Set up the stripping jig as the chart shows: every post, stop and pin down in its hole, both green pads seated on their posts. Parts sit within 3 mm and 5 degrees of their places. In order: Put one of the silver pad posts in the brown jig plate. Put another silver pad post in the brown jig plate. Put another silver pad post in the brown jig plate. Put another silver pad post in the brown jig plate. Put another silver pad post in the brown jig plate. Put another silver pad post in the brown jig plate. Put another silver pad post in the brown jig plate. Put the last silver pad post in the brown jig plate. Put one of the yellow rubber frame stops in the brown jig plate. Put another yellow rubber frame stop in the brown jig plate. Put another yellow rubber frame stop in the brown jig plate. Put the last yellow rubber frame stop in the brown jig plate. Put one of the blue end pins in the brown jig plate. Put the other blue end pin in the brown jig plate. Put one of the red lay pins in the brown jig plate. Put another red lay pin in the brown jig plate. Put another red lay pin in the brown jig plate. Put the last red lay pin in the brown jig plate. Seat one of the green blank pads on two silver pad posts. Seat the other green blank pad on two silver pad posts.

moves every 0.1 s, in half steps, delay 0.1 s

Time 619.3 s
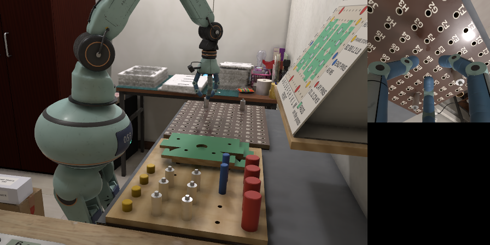C519 R530583578500600502486498599036t500474646i523513646m477513646e477458551

R486502392
R490498390497500501500
R493498392
R490500392
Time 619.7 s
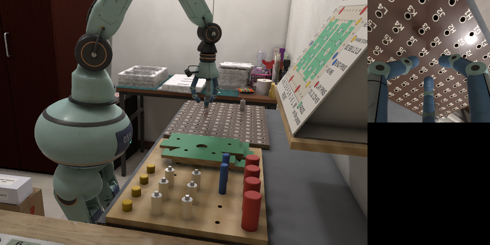C519 R527583554500600502486498599036t500474646i523513646m477513646e474454540

R490500392
R492498393
R494498390
R493500387
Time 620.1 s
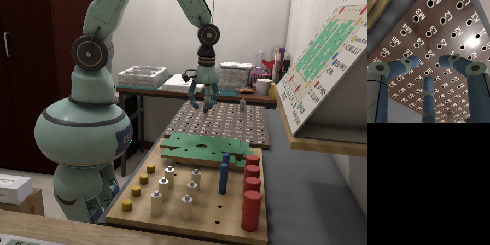C519 R525583531500600502487498599036t500474646i523513646m477513646e471452530

R492502386496500499500
R491502388
R492502386
R495500389
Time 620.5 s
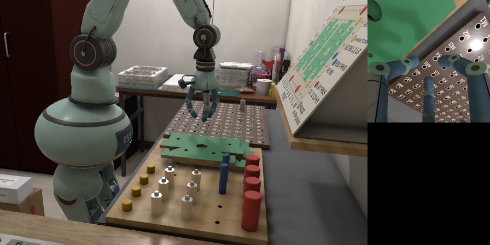C519 R523583506500600502486499599036t500474646i523513646m477513646e470453522

R495500393
R495500393
R493498392
R491498388
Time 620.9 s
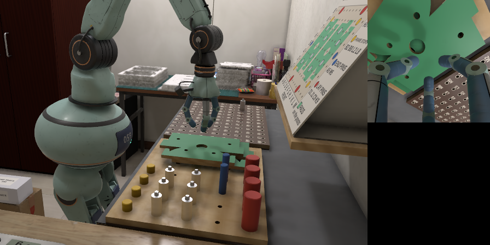C519 R521583482500600501486499599036t500474646i523513646m477513646e471455512

R489498387
R490498390
R490500390
R488502391
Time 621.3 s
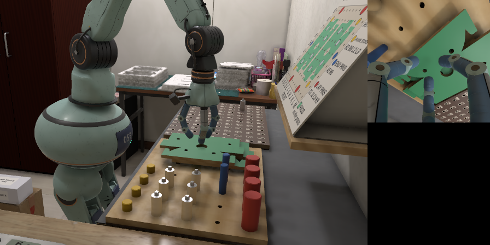C519 R519582458500600501486499599036t500474646i523513646m477513646e472458501

R490504397
R491506405
R494510419
R496514435
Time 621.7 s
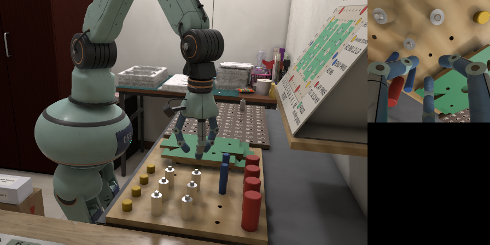C519 R516583436500600501486499599036t500474646i523513646m477513646e473465489

R498514456
R501514477
R502510489
hold
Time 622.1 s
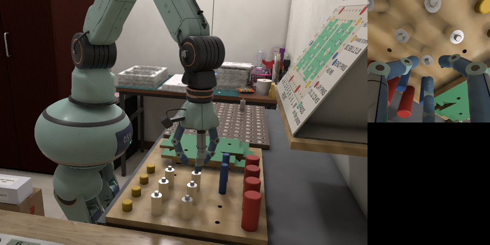C519 R516586428500600501486499599036t500474646i523513646m477513646e474470482

hold
R500500500498500499500
hold
hold
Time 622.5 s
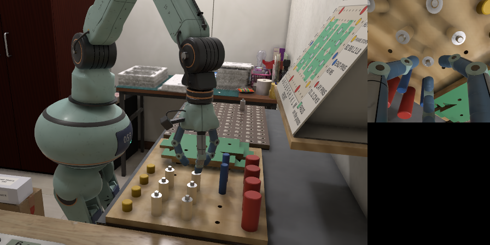C519 R516587427500600500486500599036t500474646i523513646m477513646e475470482

R500510500
R498522499
R498530499
R500530500
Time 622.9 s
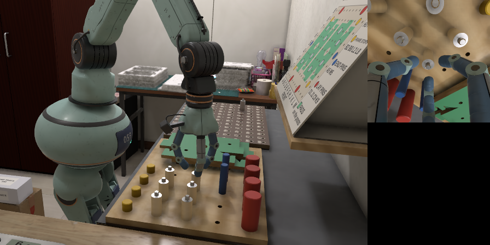C519 R516590427500600500486500599036t500474646i523513646m477513646e475471481

R502524501
R500516500
hold
hold
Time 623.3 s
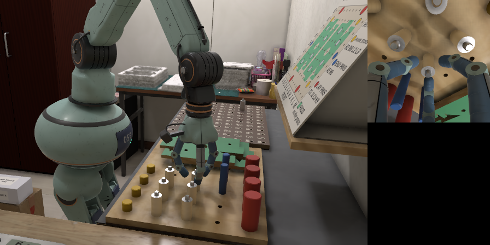C519 R516594427500600500486500599036t500474646i523513646m477513646e477474479

hold
Rt500504500i496498500m504498500
R503500499
Rt500504500
Rt500504500i496498500m504498500
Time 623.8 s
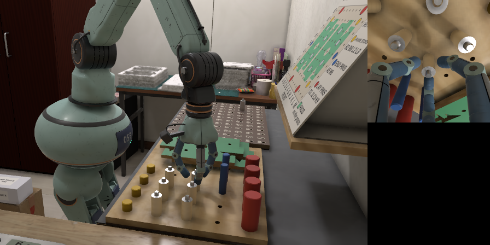C519 R516594427500600500486500599030t500477646i520511646m480511646e477474479

Rt500504500m504498500
Rt500504500i496498500m504498500
Rt500504500i496498500m504498500
Rt500504500i496498500m504498500
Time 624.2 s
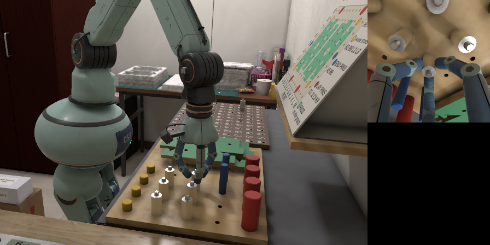C519 R516594427500600500486500599021t500482646i516509646m484509646e477474479

Rt500499500i499499500m499500500
Rt500510495i487492493m513492492
Rt500521488i474485482m526484481
Rt500529481i466481471m535480471
Rt500528482m533481472
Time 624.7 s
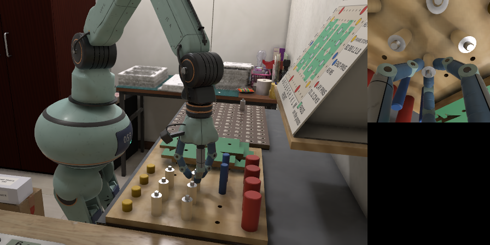C519 R516594427500600500486500599016t500484646i514508646m486508646e477474479

Ri467482473m533481473
R500498500
R500494500
R500490500
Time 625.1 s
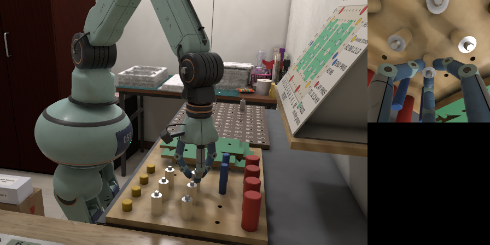C519 R516594427500600500486500599015t500485645i514508645m487508645e477474479

R500486500
R501478506
R502466511
R508460527
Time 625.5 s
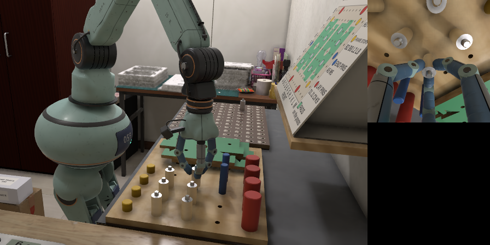C519 R516591427500600500486500599015t500485645i514508645m487508645e476472480

R515464553
R521474577
R524482593
R526488602
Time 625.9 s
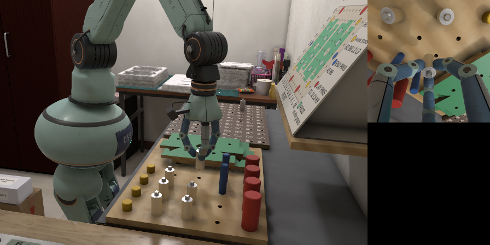C519 R519584438500600500486501599015t500485645i514508645m487508645e475466489

R528492605
R531496605
R530498607
R528500605
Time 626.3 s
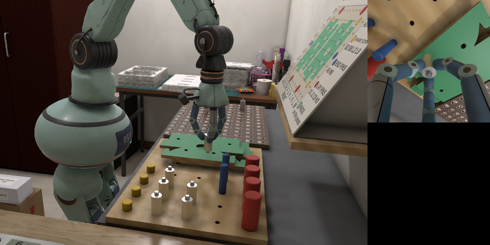C519 R526582461500600499486501599015t500485645i514508645m487508645e475460501

R528500603
R528500598
R532500600
R532500603
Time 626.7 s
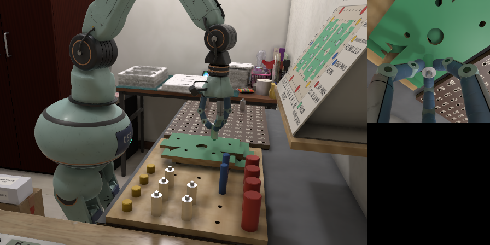C519 R532582484500600499486501599015t500485645i514508645m487508645e476458511

R529500604t500526484i468481472m533481473
R525500603
R523500602
R523498602
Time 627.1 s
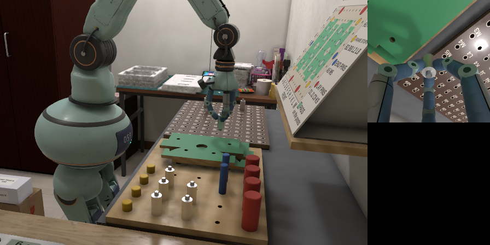C519 R538582507500600499486501599015t500485645i514508645m487508645e479457521

R523498602
R523500602
R529498608
R530498607
